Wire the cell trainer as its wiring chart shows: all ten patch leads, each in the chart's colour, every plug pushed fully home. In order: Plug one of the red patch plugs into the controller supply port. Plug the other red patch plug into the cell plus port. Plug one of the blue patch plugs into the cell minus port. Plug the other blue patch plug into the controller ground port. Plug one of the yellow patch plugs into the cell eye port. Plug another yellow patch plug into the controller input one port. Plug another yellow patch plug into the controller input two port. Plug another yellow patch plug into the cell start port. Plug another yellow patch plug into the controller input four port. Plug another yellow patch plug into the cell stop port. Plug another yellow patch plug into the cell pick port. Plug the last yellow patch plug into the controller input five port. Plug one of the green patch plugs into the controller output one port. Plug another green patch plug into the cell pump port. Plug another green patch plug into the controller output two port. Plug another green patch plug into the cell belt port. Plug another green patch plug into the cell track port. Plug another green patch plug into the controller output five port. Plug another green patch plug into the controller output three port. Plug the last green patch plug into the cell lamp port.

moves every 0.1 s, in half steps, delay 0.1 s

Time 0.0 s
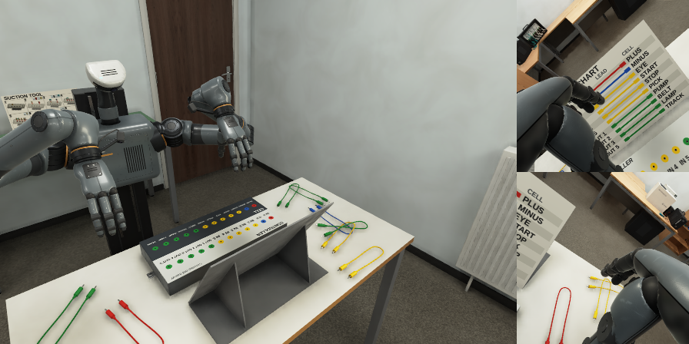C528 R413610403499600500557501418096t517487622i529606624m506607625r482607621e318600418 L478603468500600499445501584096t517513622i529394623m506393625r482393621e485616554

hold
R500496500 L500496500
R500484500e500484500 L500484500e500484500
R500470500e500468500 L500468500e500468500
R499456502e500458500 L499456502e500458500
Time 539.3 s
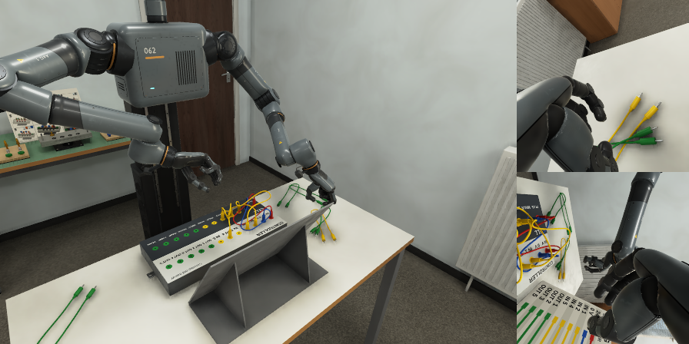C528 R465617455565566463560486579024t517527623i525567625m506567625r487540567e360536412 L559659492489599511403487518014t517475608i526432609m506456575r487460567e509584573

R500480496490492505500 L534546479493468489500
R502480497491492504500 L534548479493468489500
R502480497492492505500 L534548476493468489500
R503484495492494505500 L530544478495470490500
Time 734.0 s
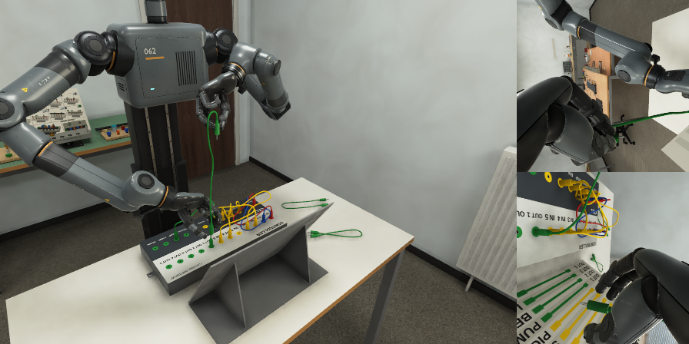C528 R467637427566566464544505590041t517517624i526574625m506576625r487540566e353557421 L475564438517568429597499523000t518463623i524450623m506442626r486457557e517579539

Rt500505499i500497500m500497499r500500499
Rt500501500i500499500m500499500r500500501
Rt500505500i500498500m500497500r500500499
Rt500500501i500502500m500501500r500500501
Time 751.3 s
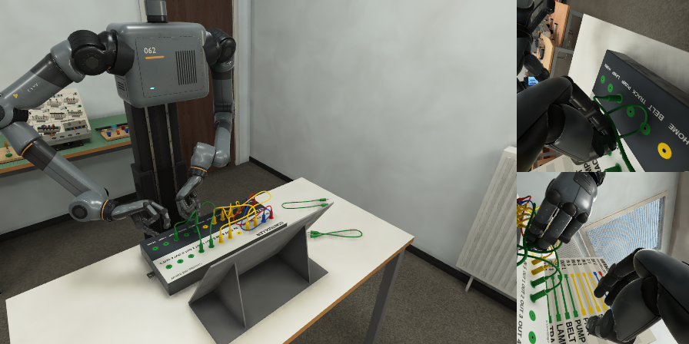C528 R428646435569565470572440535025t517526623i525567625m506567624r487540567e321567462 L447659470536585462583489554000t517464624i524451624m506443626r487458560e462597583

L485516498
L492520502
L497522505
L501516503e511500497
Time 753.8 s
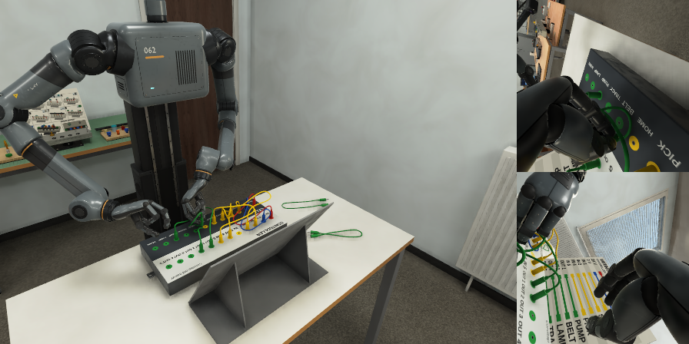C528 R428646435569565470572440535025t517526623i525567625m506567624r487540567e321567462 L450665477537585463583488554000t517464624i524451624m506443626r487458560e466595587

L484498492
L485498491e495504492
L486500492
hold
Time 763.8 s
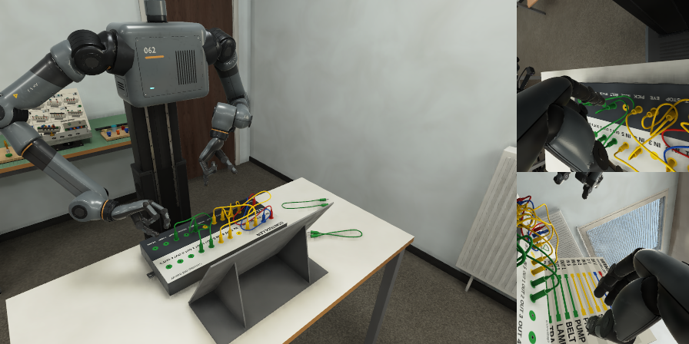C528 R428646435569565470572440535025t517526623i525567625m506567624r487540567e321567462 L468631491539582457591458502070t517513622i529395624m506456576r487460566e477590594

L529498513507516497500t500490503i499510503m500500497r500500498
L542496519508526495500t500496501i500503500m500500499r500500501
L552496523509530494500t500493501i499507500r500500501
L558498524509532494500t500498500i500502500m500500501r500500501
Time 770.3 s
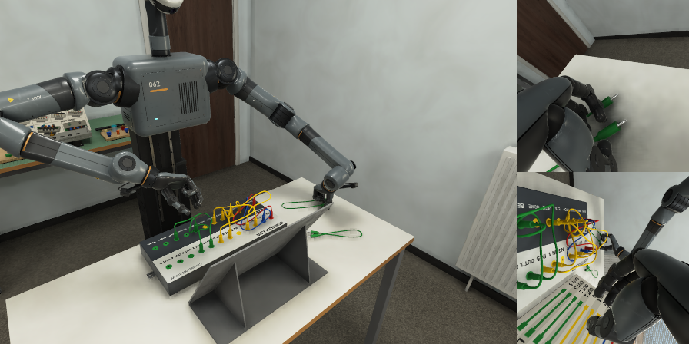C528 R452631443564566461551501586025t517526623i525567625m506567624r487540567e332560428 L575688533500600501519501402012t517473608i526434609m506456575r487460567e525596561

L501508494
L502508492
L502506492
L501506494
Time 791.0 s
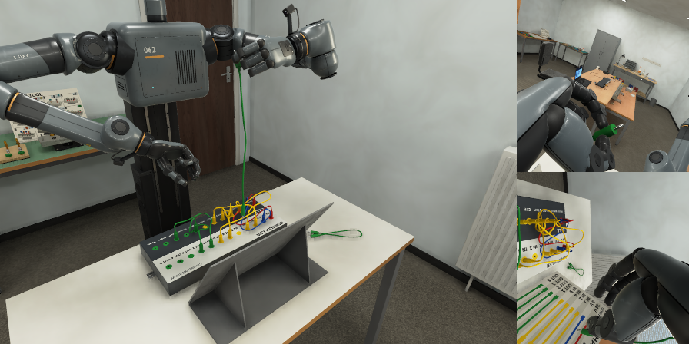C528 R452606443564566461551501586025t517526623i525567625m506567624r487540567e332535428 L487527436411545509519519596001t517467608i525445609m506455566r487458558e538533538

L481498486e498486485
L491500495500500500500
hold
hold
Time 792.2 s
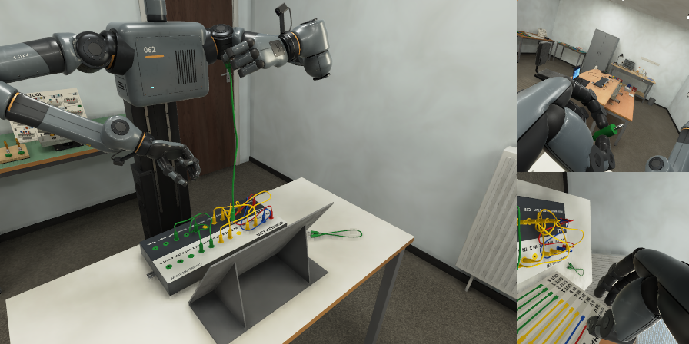C528 R452606443564566461551501586025t517526623i525567625m506567624r487540567e332534428 L483527432411545510520519596001t517467608i525445609m506455566r487458558e538530534

hold
hold
hold
hold
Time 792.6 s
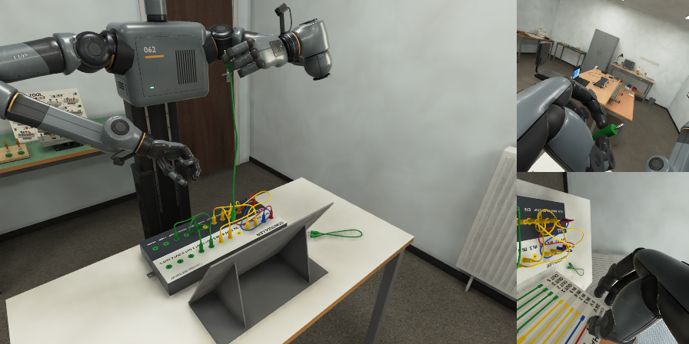C528 R452606443564566461551501586025t517526623i525567625m506567624r487540567e332534428 L483527432411545510520519596001t517467608i525445609m506455566r487458558e538530534

hold
hold
R508510491500498500500t500497500i500503500m500503500
R516520482499496502500t500495500i501506500m500506500
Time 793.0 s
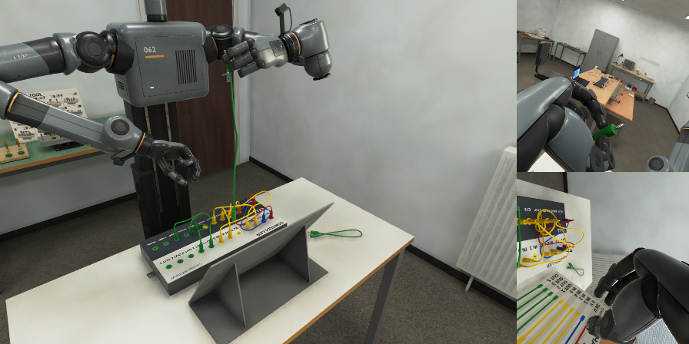C528 R452606443564566461551501586025t517526623i525568625m506567624r487540567e332534428 L483527432411545510520519596001t517467608i525445609m506455566r487458558e538530534

R526526474499494502500
R533530469499494502500i500503500
R536532468498494503500
R538528472498494503500
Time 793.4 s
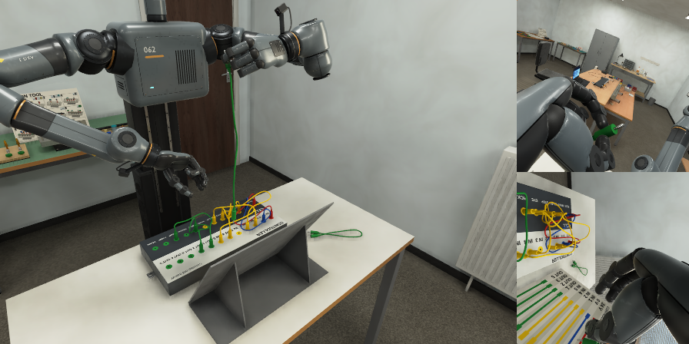C528 R458612437564567463548503588035t517521623i526573625m506573624r487540567e339537423 L483527432411545510520519596001t517467608i525445609m506455566r487458558e538530534

R540524473496494502500
R544522471496492502500
R547520470498492503500
R548516468498494503500 Lt500496498
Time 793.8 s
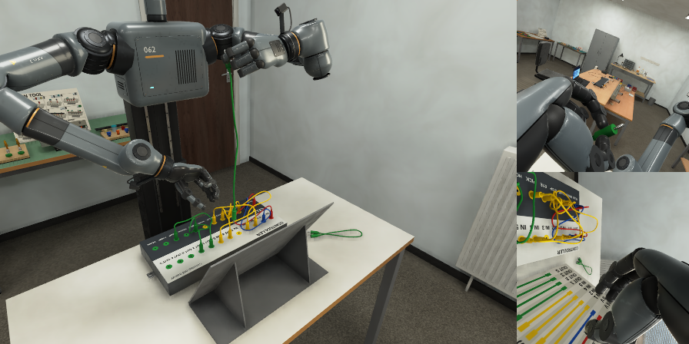C528 R467618431565567465543506590035t517521623i526573625m506573625r487540567e351538416 L483526432411545510520519596001t517467608i525445609m506455566r487458558e538530534

R548512468499494502500
R548508471499494502500
R544502478
R538498484
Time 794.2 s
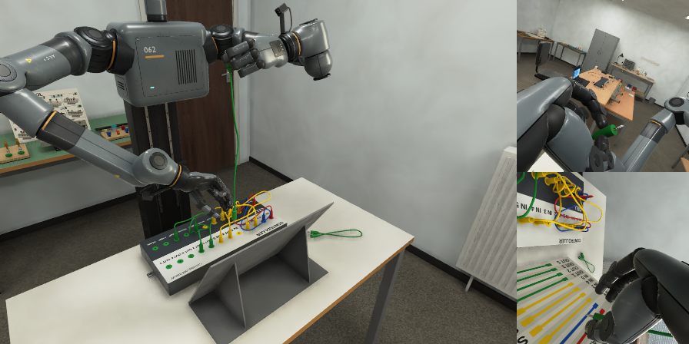C528 R478620424566568467538507592035t517521623i526573625m506573625r487540567e365536411 L483527432411545510520519596000t516467607i525445609m506455566r487458558e538530534

R529500487
R522500490
hold
R503498499
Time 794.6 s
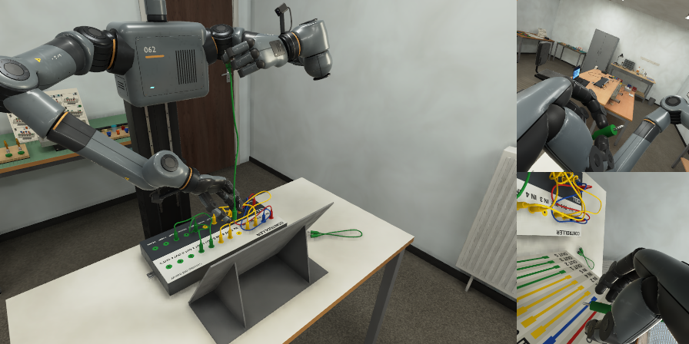C528 R484620422566568467538507592035t517521623i526573625m506573625r487540567e372536410 L483527432411545510520519596000t516467607i525445609m506455566r487458558e538530534

hold
hold
R500500500t500503500i500496500m500497500
Rt500505500i499494500m500495500
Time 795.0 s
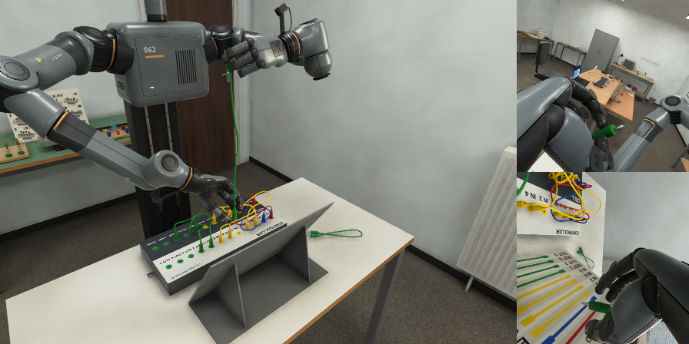C528 R484620422566568467539508592035t517521623i526573625m506573624r487540567e373536410 L483527432411545510520519596000t516467607i525445609m506455566r487458558e538530534

Ri499494500m500495500
Rt500504500i499494500m500495500
Rt500504500i499494500m500495500
Ri499493500m500495500
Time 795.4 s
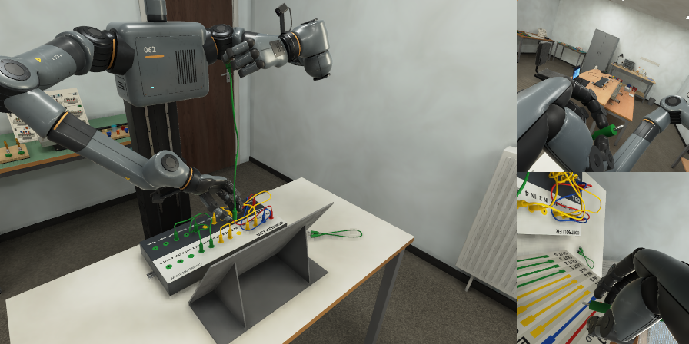C528 R484620421566568467539508592023t517527623i525565625m506567625r487540567e373536410 L483527432411545510520519596000t516467607i525445609m506455566r487458558e538530534

Rt499504500i499493499m500495500
Rt499504500i499493499m500495500
Rt500504500i499494500m500495500
Rt500504500m500495500
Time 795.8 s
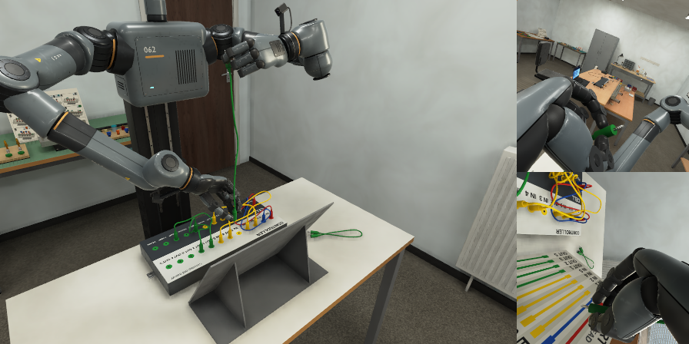C528 R484620422566568467539508592011t517531624i524557624m506560625r487540567e373536410 L483527432411545510520519596000t516467607i525445609m506455566r487458558e538530534

Rt500504500i500495500m500495500
Rt501500500m500497500
Rt500505499i500496499m500497499
Rt501510497i500495498m500495497r500500497
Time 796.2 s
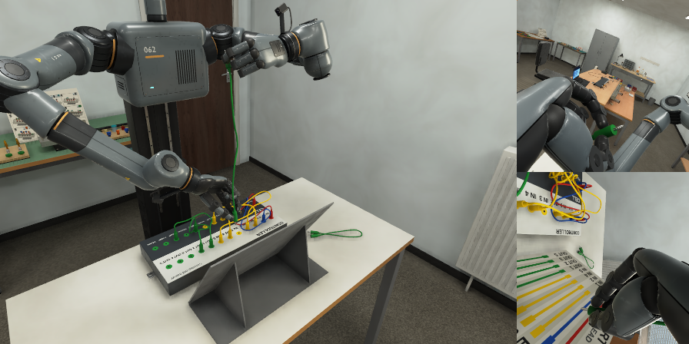C528 R484620422566568467539508592006t517532624i524552625m506557625r487540567e373536410 L483527432411545510520519596000t516467607i525445609m506455566r487458558e538530534

Rt501512497i500495498m500495497
Rr500500497
Rr500500497
Rt500508498m500495498r500500497
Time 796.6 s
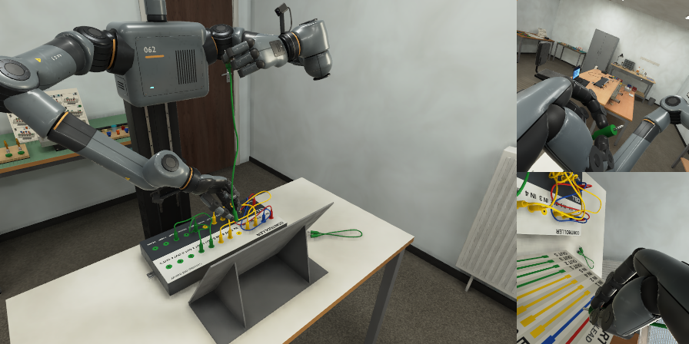C528 R484620422566568467539508592002t517535623i524550624m506557625r487540563e373536410 L483527432411545510520519596000t516467607i525445609m506455566r487458558e538530534

Rt500506498i500498499m500496498r500500497
Rr500500497
hold
Rr500501498
hold
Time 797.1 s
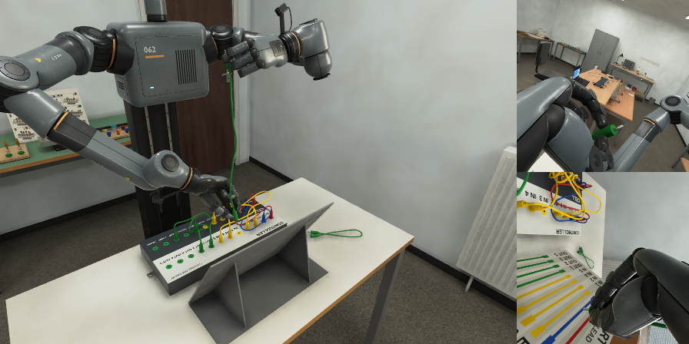C528 R484620422566568467539508592002t517535623i524550624m506557625r487541559e373536410 L483527432411545510520519596000t516467607i525445609m506455566r487458558e538530534

Lt502497499i500504497
hold
hold
hold
hold
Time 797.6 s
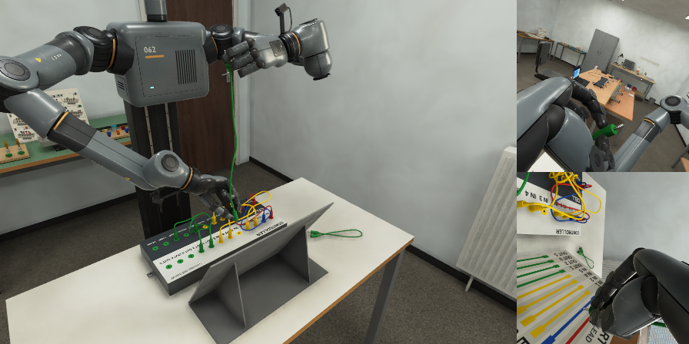C528 R484620422566568467539508592002t517535623i524550624m506557625r487541558e373536410 L483527432411545510520519596001t517467607i525445608m506455566r487458558e538530534

hold
hold
hold
hold
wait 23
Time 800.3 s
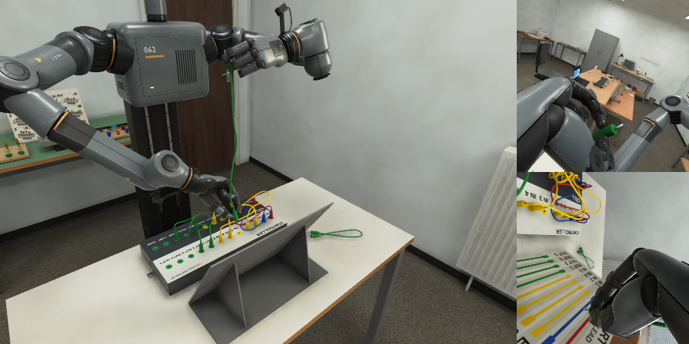C528 R484620422566568467539508592002t517535623i524550624m506557625r487541558e373536410 L483527432411545510520519596001t517467607i525445608m506455566r487458558e538530534

hold
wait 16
R495494504 L517508506494500494500
R489486507 L534518514488500488500
R485480509 L547528519484500483500
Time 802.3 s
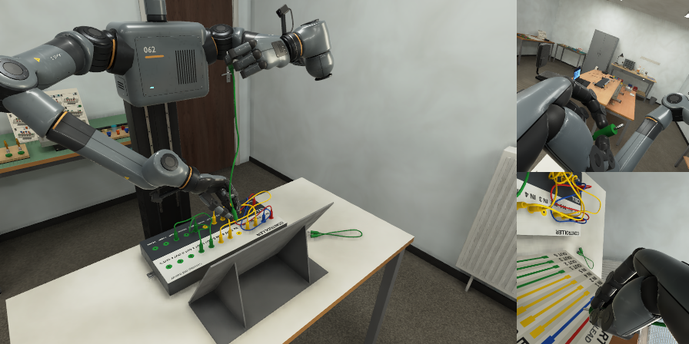C528 R483619422566568467539508592002t517535623i524550624m506557625r487541558e372536410 L486528433413548508521521595001t517467607i525445608m506455566r487458558e538530535

R483478513501502498500 L554536524482500480500
R480476514 L559544527480500479500
R481476512 L556546527479500477500
R482476510 L551550524480500476500
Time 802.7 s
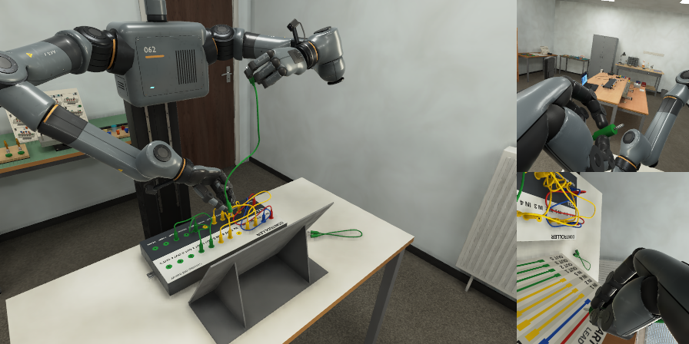C528 R479614424566568467540507592002t517535623i524550624m506557625r487541558e367533410 L498537438421561500525531592001t517467607i525445608m506455566r487458558e539532542

R481476512503500499500 L546554521480500476500
R481474512 L541560521478500475500
R484472511501502498500 L535564519481502474500
R488472512 L532564517482504472500
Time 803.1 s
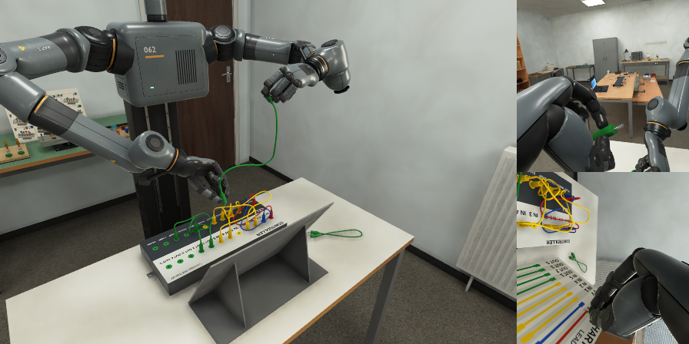C528 R476609427566568467540506592002t517535623i524550624m506557625r487541558e362529411 L508550442434574489531540586001t517467607i525445608m506455566r487458558e539535551

R489472510 L533564515482504472500
R493470507 L531566514482504475500
R495468509503500499500 L527568514482506475500
R495468509 L520570513483506473500
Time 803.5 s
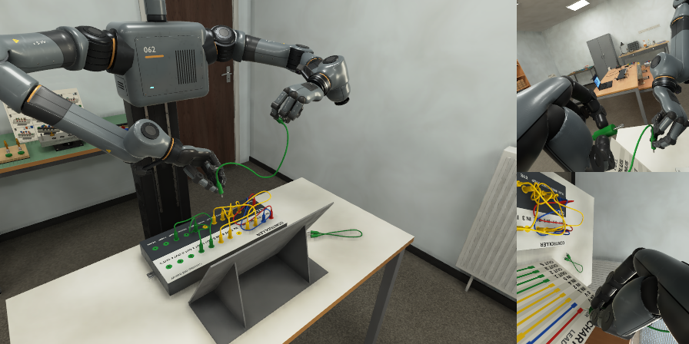C528 R473603429566567467541505591002t517535623i524550624m506557625r487541558e359524412 L515565445449584480542544579001t517467607i525445608m506455566r487458558e538540556

R496468507500502500500 L514576511483504473500
R496468507500502500500 L508578510483504473500
R495468509501500498500 L501576506483506473500
R496468507501500498500 L494576501483508473500
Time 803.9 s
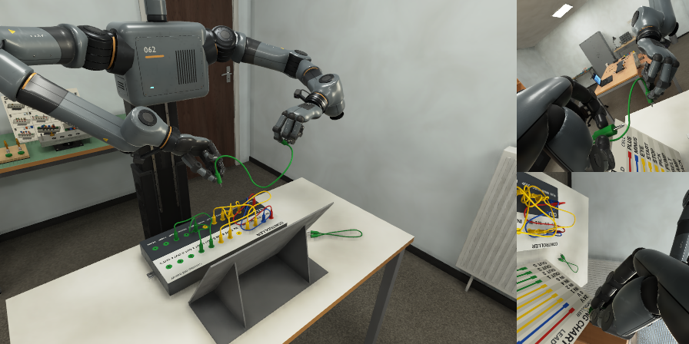C528 R473595430566567467541504591002t517535623i524550624m506557625r487541558e357519413 L519582447466589471554544572001t517467607i525445608m506455566r487458558e537545560

R498468508 L486578496485508472500
R497470505 L481576493485508472500
R497468505501502498500 L477576491485508474500
R497468505 L477574488485508474500
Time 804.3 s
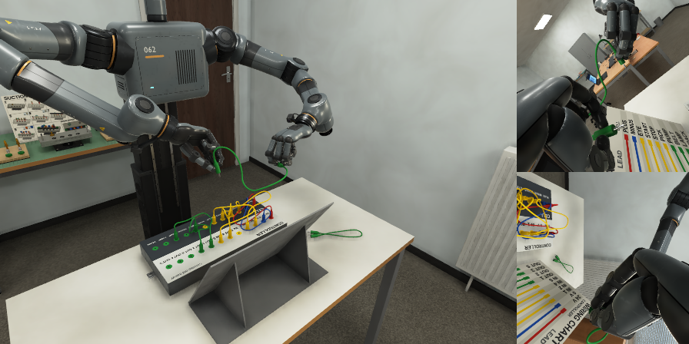C528 R472589432566567467542504591002t517535623i524550624m506557625r487541558e355514415 L516599446482590461567540562001t517467607i525445608m506455566r487458558e534552561

R498468508 L475572487485508472500
R499468506 L472568488485510472500
R498468503 L472564488485510472500
R500468504 L469560486485510472500
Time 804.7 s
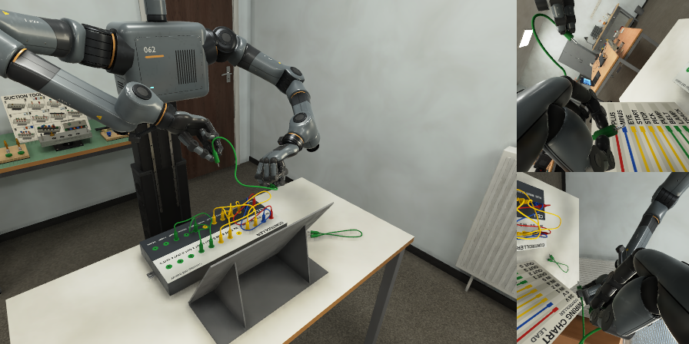C528 R471582433567567466543503590002t517535623i524550624m506557625r487541558e354508416 L511615443497588452579532553001t517467607i525445608m506455566r487458558e531560560

R501468506503500499500e498470511 L467554485485510472500
R502468508 L463550484486512473500i500503499
R502468508501502498500 L457546483487512471500
R501468506 L450542481486512470500
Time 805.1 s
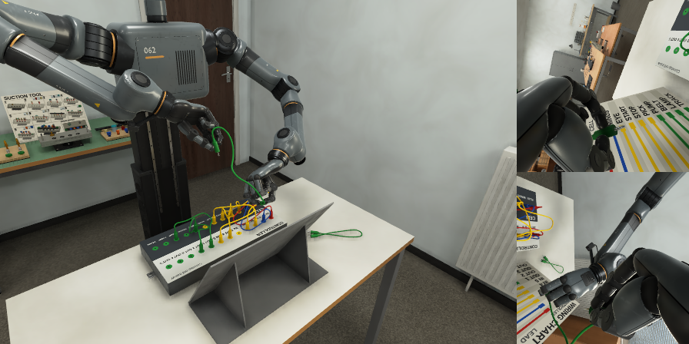C528 R472575435567567467543502590002t517535623i524550624m506557625r487541558e353502419 L504627439511581442588519543001t517467607i525445609m506455566r487458558e527568557

R501470506 L447538479486512473500
R502472504e498486508 L450532481489510477500
R503476502 L458522484489508479500
R503482499 L468516487492508483500
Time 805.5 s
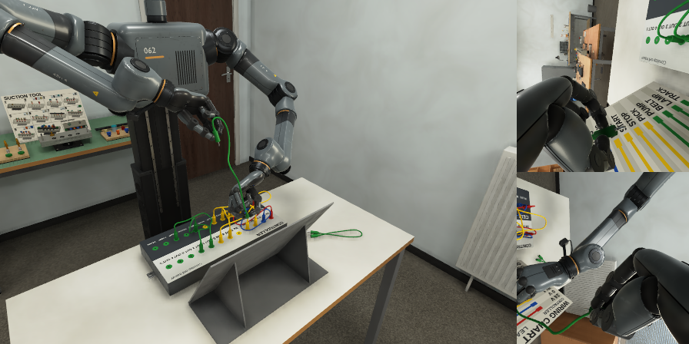C528 R472568435567566466543502590002t517535623i524550624m506557625r487541558e352498421 L494634434521572433594505534001t517467607i525445609m506455566r487458558e524573552

R503488499 L477510491495506490500t501495499i500504498
R502494501
L497500501
Rt500507498m500495498r500501499 L500498500500500500500
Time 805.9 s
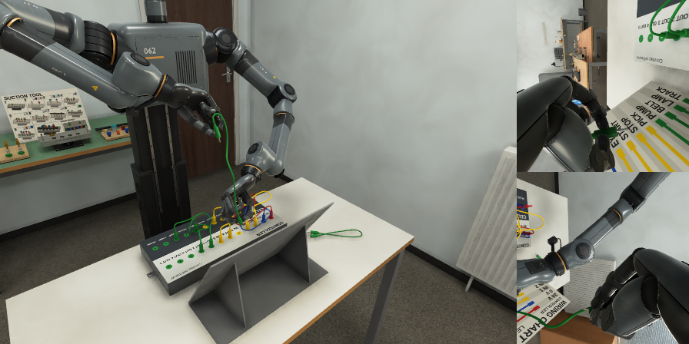C528 R472566435567566467543502590002t517535623i524550624m506557625r487541558e352496422 L490636432523568430595500531000t517467608i525445609m506455566r487458558e523574549

hold
Ri500498499 L500500500
hold
Rt500508498 Lt500498499i500502499
Ri500498500m500494498r500500499 Lt500501500i500501500
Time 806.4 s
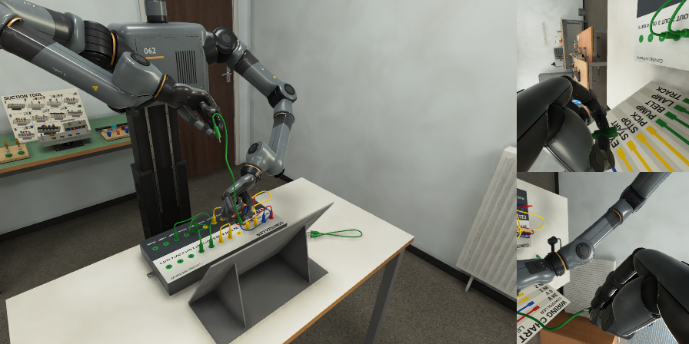C528 R472566435567566467543502590001t517535623i524549623m506557625r486542557e352496422 L490636432523568430595499531000t517467608i525445609m506455566r487458558e524574549

Li500499500
Lt500502500i500498500
Lt500502500i500497500
Ri500498499 Lt500506500i501492500m500501503r500501503
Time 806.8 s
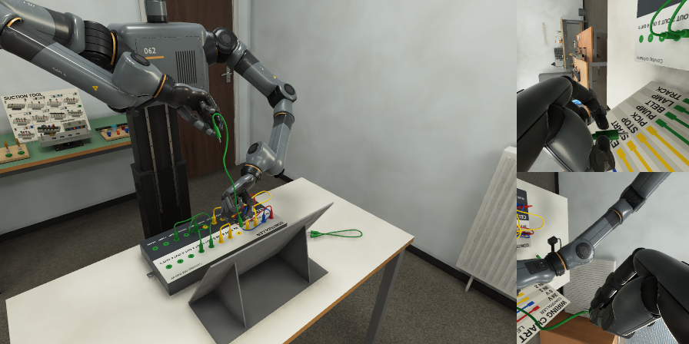C528 R472566435567566467543502590001t517536623i524549624m506557625r486542556e352496422 L490636432523568430595500531002t517468608i525444609m506455566r487458558e524574549

Lt500510500i501488500m500500505r500501505
Rt500508497 Lt500513500i501485499m500500506r500501506
Rt500509497 Lt500508500m500500505r500501505
Lm500501504
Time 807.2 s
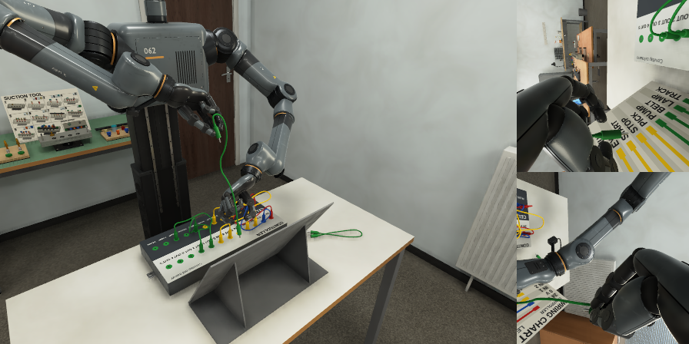C528 R472566435567566467543502590001t517536623i524549624m506557625r486542556e352496422 L490636432523568430595500531018t517478608i526431609m506456570r487459563e524574549

Li500498500r500500502
Lm500500502r500500501
L498500508
L492502521
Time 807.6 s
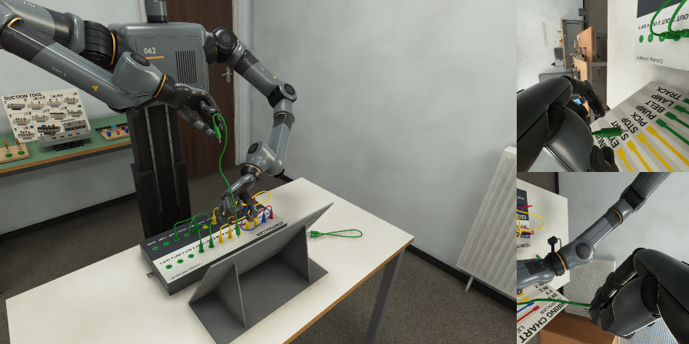C528 R472566435567566467543502590000t517536623i524549624m506557625r486542556e352496422 L490636432523568430595500531023t517481608i526426609m506456574r487460566e524574549

L485504536
L478506547
L475508555
L476506554
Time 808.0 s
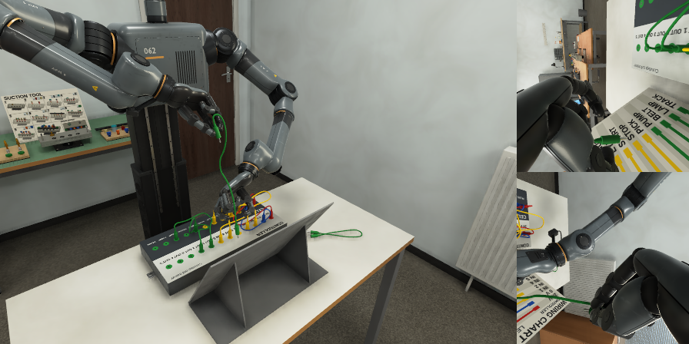C528 R472566435567566467543501590000t517536623i524549624m506557625r486542556e352496422 L487637439523568430595499531024t517481608i526426609m506456575r487460566e525572554

L477506552
L477508552501500498500
L479508550
L481506542500500500500e502488523
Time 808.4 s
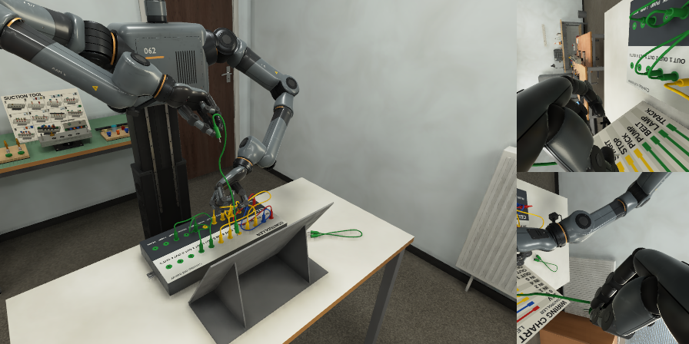C528 R472566435567566467543502590000t517536623i524549624m506557625r486542556e352496422 L482638451524568430595499531024t517481608i526426609m506456575r487460566e527568560

Rt500508498m500493497 L485506533
L487504525e493506524
L493502515
hold
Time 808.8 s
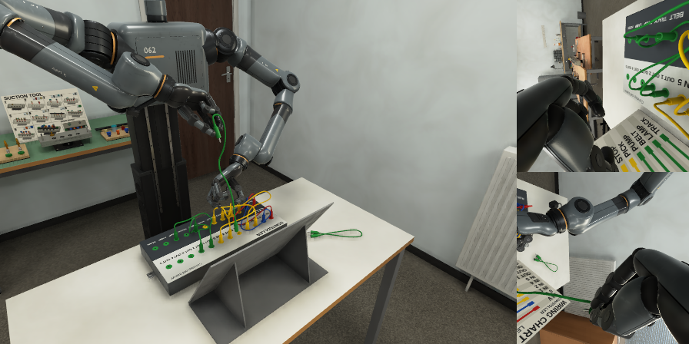C528 R472566435567566467543502590001t517536623i524549624m506557625r486542556e352496422 L479639458524568430595499531024t517481608i526426609m506456575r487460566e527567565

L500500500
hold
hold
hold
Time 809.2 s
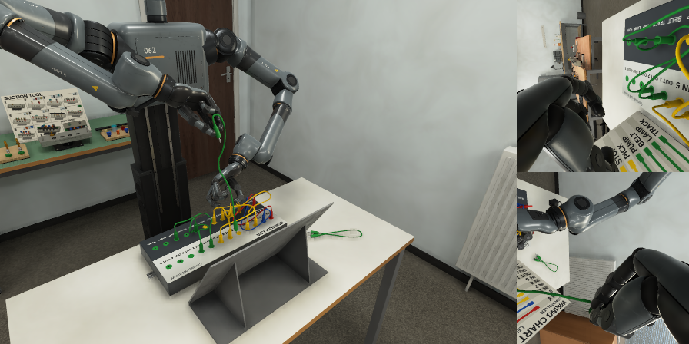C528 R472566435567566467543502590001t517536624i524549624m506557625r486542556e352496422 L478640459524568430595499531024t517481608i526426609m506456575r487460566e527567566

hold
hold
Lt500501502i500498504m500500502
Lt500508510i501489513m500497518
